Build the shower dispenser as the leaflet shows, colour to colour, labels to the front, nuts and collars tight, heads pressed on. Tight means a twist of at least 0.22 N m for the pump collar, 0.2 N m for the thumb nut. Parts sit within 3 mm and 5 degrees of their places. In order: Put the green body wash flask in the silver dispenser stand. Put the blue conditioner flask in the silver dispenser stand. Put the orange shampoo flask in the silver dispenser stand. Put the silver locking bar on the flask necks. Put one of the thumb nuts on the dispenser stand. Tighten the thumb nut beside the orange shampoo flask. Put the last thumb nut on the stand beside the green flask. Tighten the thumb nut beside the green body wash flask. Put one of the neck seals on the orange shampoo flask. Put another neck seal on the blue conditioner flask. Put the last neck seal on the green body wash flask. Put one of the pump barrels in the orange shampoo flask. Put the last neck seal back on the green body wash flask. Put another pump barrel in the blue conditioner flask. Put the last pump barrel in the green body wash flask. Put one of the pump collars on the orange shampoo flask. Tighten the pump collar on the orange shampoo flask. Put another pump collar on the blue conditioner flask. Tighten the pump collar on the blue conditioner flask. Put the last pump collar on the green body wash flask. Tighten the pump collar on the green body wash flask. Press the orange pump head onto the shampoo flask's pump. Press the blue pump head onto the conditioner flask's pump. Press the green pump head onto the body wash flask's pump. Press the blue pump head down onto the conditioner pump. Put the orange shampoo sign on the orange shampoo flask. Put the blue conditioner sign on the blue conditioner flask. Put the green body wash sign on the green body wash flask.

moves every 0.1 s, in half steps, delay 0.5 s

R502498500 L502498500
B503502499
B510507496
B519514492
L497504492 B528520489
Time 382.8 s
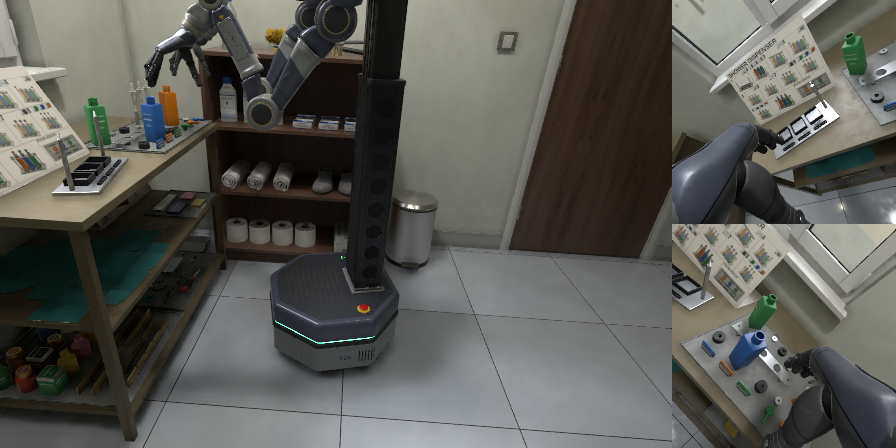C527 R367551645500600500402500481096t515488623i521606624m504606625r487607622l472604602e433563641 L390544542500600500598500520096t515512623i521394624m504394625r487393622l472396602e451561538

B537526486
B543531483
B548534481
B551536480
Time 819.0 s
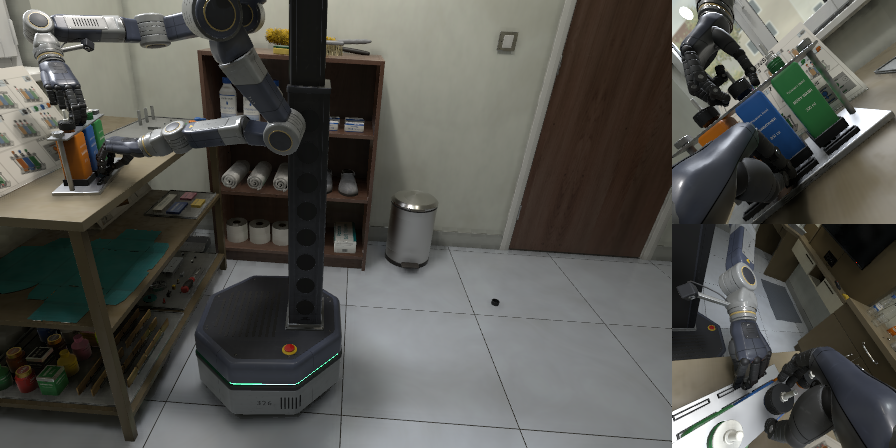C527 R326567528501600499578499437047t515515625i523578625m507578625r490540566l479539559e355514595 L341603527442582501582558500000t511452621i521453625m504447627r488453621l472451610e467565507

R500498500500502500500t500504500i501497500m500497500
R500498502500504500500t500512500i501489500m500489500
R502500502500510502500t501509499i500496500m500496499
R502500500500522502500t500502500i500498500m500498500
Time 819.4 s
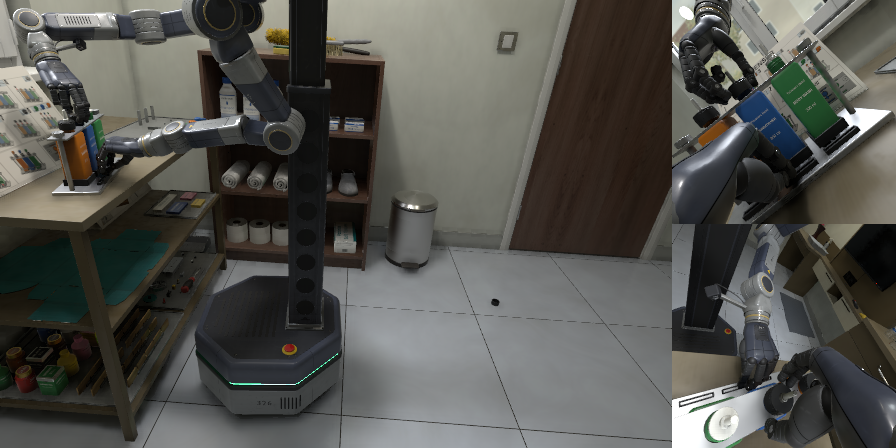C527 R326567528500600500581500441047t515515625i523578625m507578625r490540566l479539559e355514594 L341603527442582500582558500000t511452621i521453625m504447627r488453621l472451610e467565507

R502500500500552500500t500502500i499498500m500499500
R500500500500582500500t501515496i499491498m499491498r500500498l500500499e516516595
R500498500500596500500t503528491i498485496m499485495r500500497l501500497
R502498500498598500500t504532488i498483495m499485494e524500590
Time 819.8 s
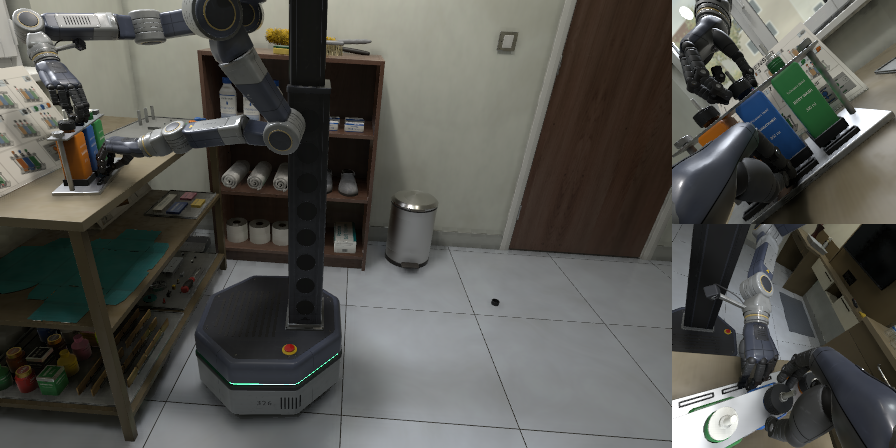C527 R326567528501600500580500440040t515519625i524574625m507574625r490540566l479539559e355514594 L341603527442582501582558500000t511452621i521453625m504447627r488453621l472451610e467565507

R502498500498592500500t504527491i498485496m500488496r500500497l501501497
R502496500498584500500t502520494i499488497m500491497r500500497l501500498
R502496498498578500500t503521494i499487497m500490497l500500498e505458532
R502498498498574500500t502518494i498489497m500491497r500500497l500500498e499460514
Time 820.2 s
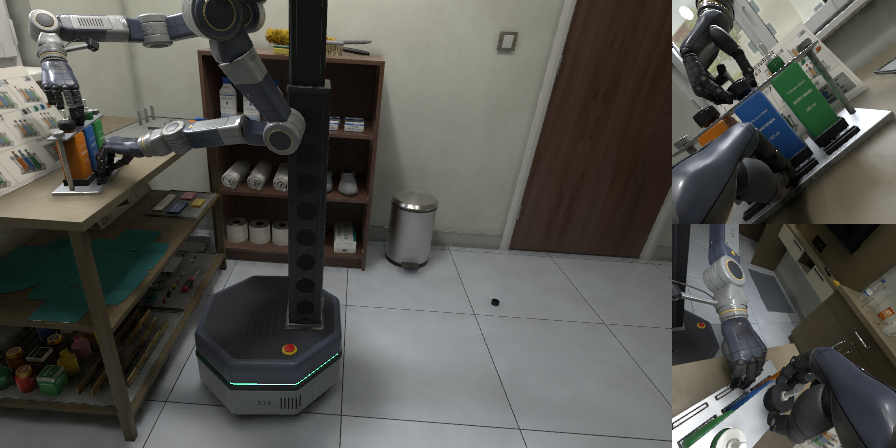C527 R326568528500600501543501410029t514526624i524570625m506569625r490540565l478539559e358517612 L341603527442582501582558500000t511452621i521453625m504447627r488453621l472451610e467565507

R502498498500572500500t502514496i498491498m500493498l500500498 Le497504492
R502498498500572500500i498492498m500494498r500501497l500501498e493484487
R502498498500576500500l500501498
R500498498500580500500t503516496i499491498m500493498r500501498
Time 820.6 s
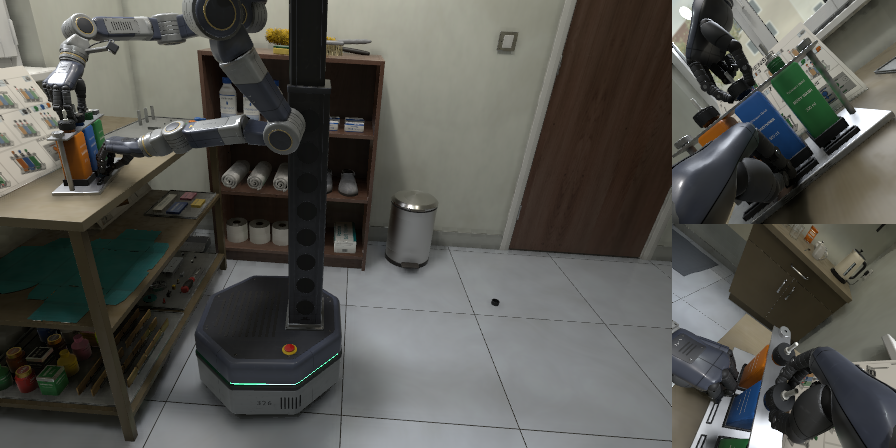C527 R326568528500600500478500403027t514526624i524569625m506568625r490540561l479540555e361512625 L341603527442582500582558500000t511452621i521453625m504447627r488453621l472451610e467565507

R500498498500588500500t504519495i499489498m500492497r500501499l500501499e480504440
R500498498500596500500t504522494i498488497m500491497l500501499
R500498498500600502500i498489497r499501499e480510406
R500498500502602500500t504521494r499501499
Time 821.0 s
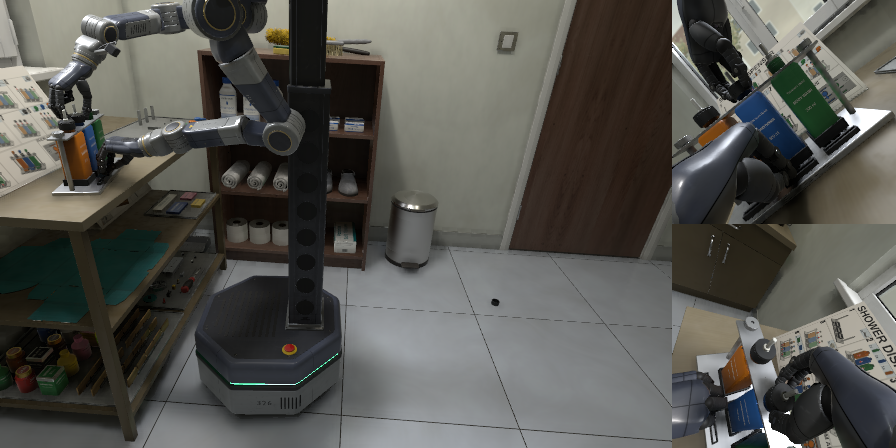C527 R326568528500600500430500428028t514526624i524569625m506568625r490541558l479540553e360508623 L341603527442582501582558500000t511452621i521453625m504447627r488453621l472451610e467566506

R500498500502600500500t504520494i498490497m500492497e492510400
R500498500502590500500t504519495i499491498m500493498r500501499
R500498500502556500500t504518495
Ri499492498
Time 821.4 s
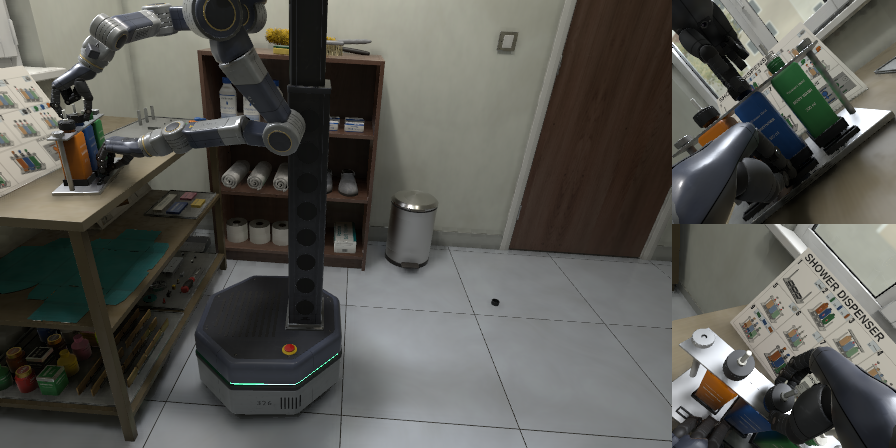C527 R326568528500600499401500488027t514525624i524568625m506568625r490542557l478542551e356510608 L341603527442582500582558500000t511452621i521453625m504447627r488453621l472451610e467566506

hold
Rt505517496m500494498
Rt503512498i499494499m500496499
R500498500502496500500t501503500i500498500m500499500
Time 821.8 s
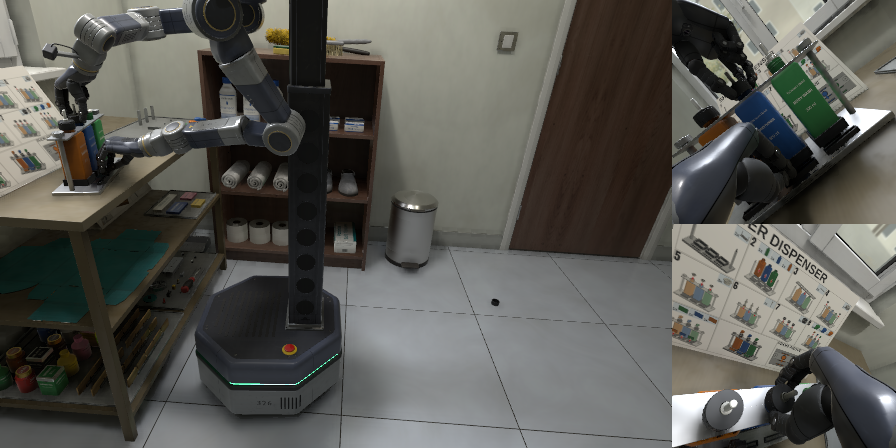C527 R326568528500600499415500553028t513525624i524568625m506568625r490543556l478542551e355512591 L341603527442582501582558500000t511452621i521453625m504447627r488453621l472451610e467566506

R500498500502486500500t500499500i500501500m500501500
R500500500500454498500t500498500i500502500m500502500
R500500500500422498500t500497500i500504500m500504500e500484574
R502500502500410498500t500497500i500505500m500504500r500500501
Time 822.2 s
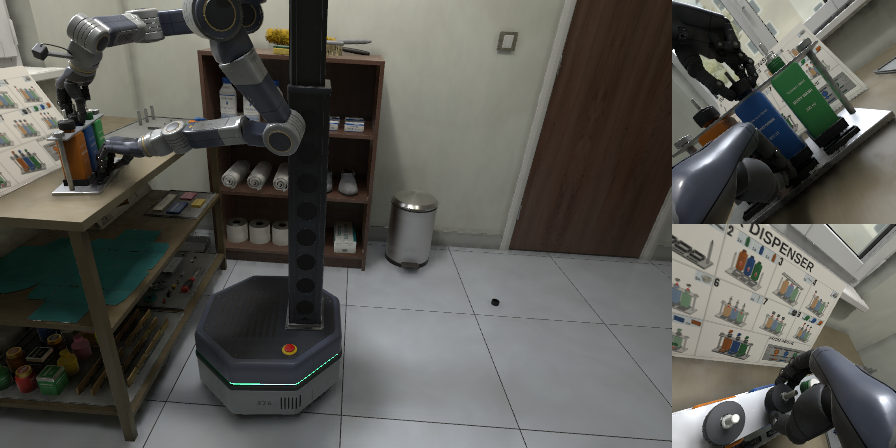C527 R326568528499600500417500556028t514525624i524568625m506568625r490543556l478542551e355512590 L341603527442582501582558500000t511452621i521453625m504447627r488453621l472451610e467566506

R504500504500418500500t501493500i500508500m500508500r500499502l500499501e511490581
R502500502500452500500m500506500r500498506l501498505
R502500500500484500500t501496500r500499504l500499504
Rt501499500r500499503l500500504
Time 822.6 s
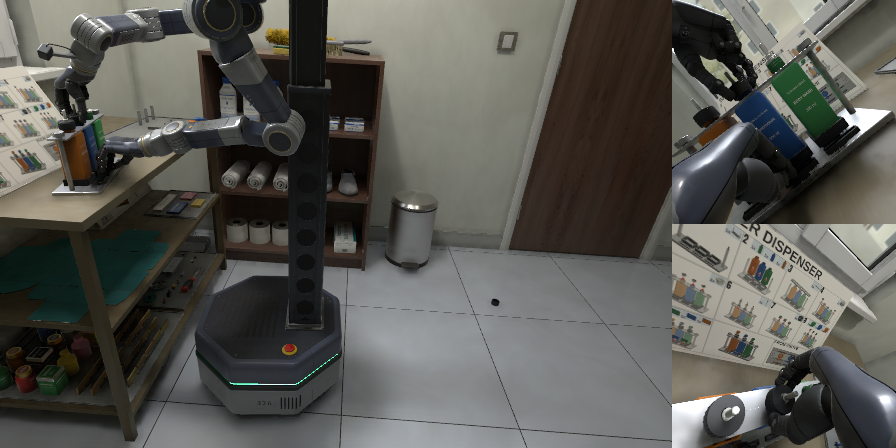C527 R325568528500600500406500533033t513522625i524569626m506570625r490543556l478542551e355511599 L341603527442582501582558500000t511452621i521453625m504447627r488453621l472451610e467566506

Rr500498503l500499504
Rt501507500i500494500m500495500r500499505l501499504
R502498500t500513500i500487500m500488500l501499503
R504498500500504500500t501510498i499495499m500496499r500501502l501500501
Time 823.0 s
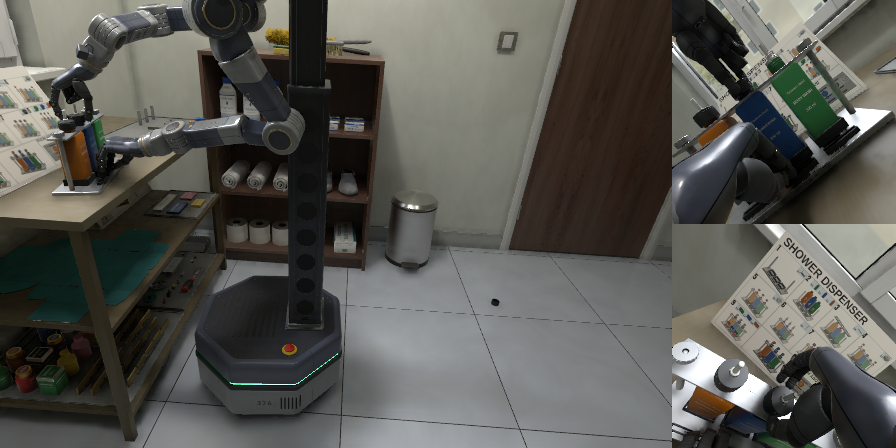C527 R325568528500600500401500486047t514516625i524577626m506577625r490541560l478540554e356509610 L341603527442582500582558500000t511452621i521453625m504447627r488453621l472451610e467565506

R504498500500506500500t500502500i499497500m500497500r500500501
R502498498500510500500t500504499i499497499m500497499
R500498498500518500500t501517496i499489498m500489497r500500498l500500498
R502498500500526500500t503530490i499484496m500485495r500500497e495500472
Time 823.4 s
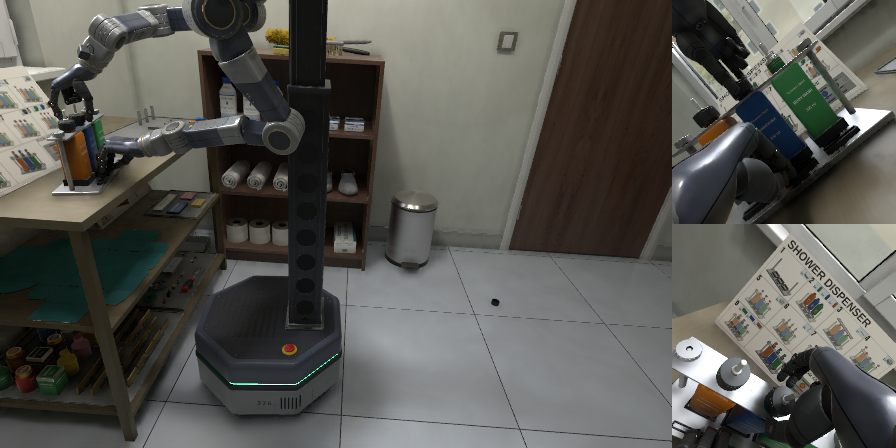C527 R326568528500600500401500486042t515518625i524575626m506575625r490540564l478539559e356509610 L341603527442582501582558500000t511452621i521453625m504447627r488453621l472451610e467565506

R502498500500530500500t504534487i498483495m500484493l501500497
R500498500500530500500m499484494r500500497
R500498500500530500500t505532488m499483494r500500497l501501498
R500498502500530500500t506531489m499484494l500500498e497500468
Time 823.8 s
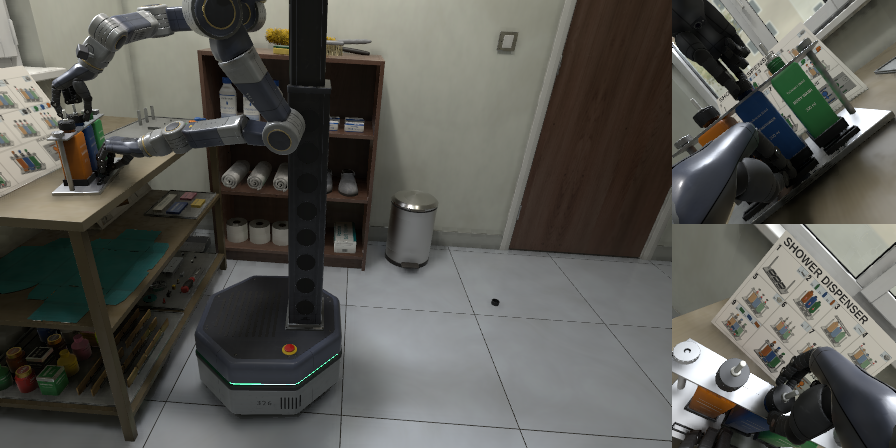C527 R326568528500600500400500493030t515524624i523568625m506570625r490540566l479539559e356510608 L341603527442582500582558500000t511452621i521453625m504447627r488453621l472451610e467565506

R500498502502530500500t506529490i498486496m500485495r500500497l500500498
R500498502502530500500t506526491i498487496m500487495l500500498
R500498502500530500500t505523493i498489497m500489496r500501497l500501498
R500498502500530500500t505520494i498491497m500490496l500501498
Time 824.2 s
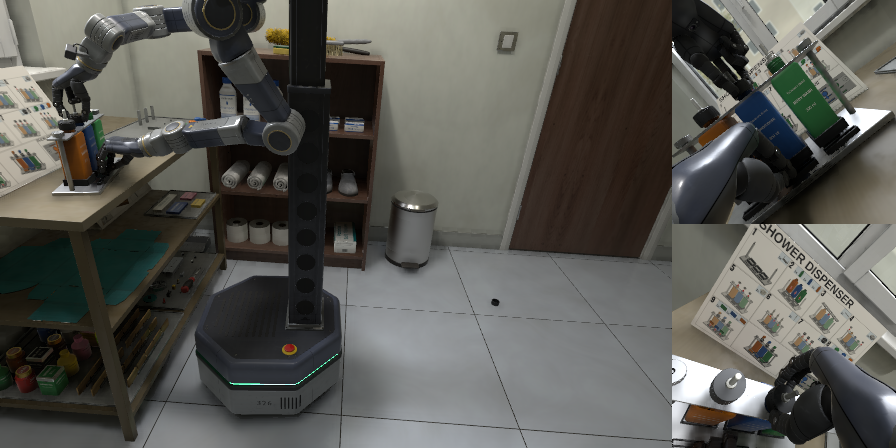C527 R326568528500600500401500515027t514526624i524567625m506569625r490540562l479539556e355511602 L341603527442582501582558500000t511452621i521453625m504447627r488453621l472451610e467565506

R500498502500532500500t506518495i498491498m499491497l500501498
R500498502500528500500t507517496i498492498r500501499e501500474
R502498502500516500500l500501499
Rt508520495i498492498r499501499
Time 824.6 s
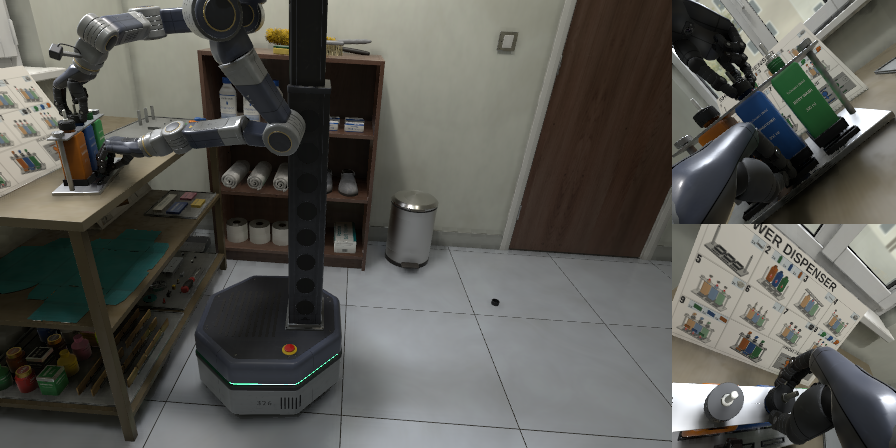C527 R326568528500600500407500537027t513526624i524566625m506569625r490540559l479540554e355512595 L341603527442582501582558500000t511452621i521453625m504447627r488453621l472451610e467566506

Rm500491497r499501499
R502498502500502500500t509521494i498491498r499502499
Rt507515497i499494499m500493498r500501500
R502498504500498500500t502504499i500498499m500498499r500499500
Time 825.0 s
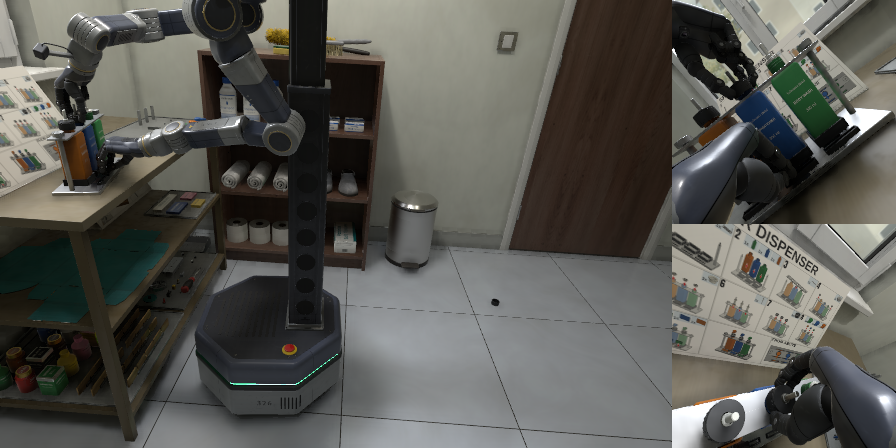C527 R326568528500600500416500555027t512525624i524566625m506569625r490541557l478541551e355512591 L341603527442582501582558500000t511452621i521453625m504447627r488453621l472451610e467565506

R505498506500486500500t500499500i500501500m500501500
R502498504500454500500t500498500i499502500m500502500
R502500502500424500500t500497500i499504500m500504500e500484574
R502500502500410500500t500496500i500505500m500505500r500500501
R502498502500416500500t501492500i500509500m500507500r500499504l500499501e511490583
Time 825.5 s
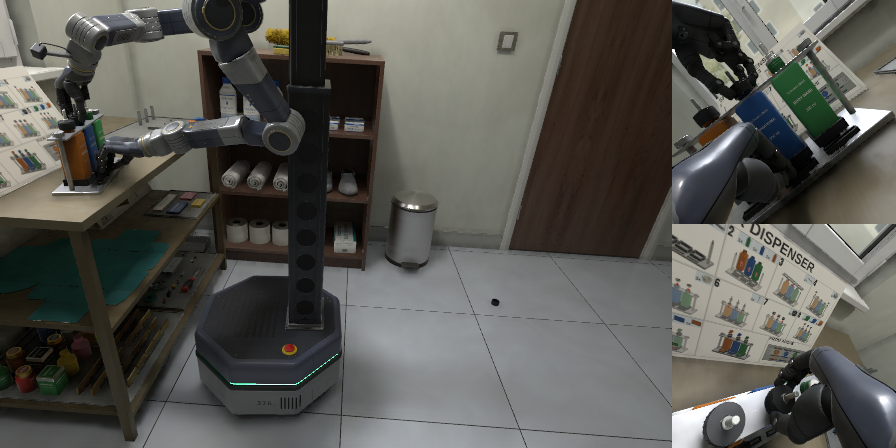C527 R326567528500600500416500555028t512524624i525566626m506569625r490542556l478542551e355512591 L341603527442582501582558500000t511452621i521453625m504447627r488453621l472451610e467565506

R504498500500448502500t502494500r500499503l501498505
R504498498t502497500r500499506l500499504
Rl501498504
Rl501498503
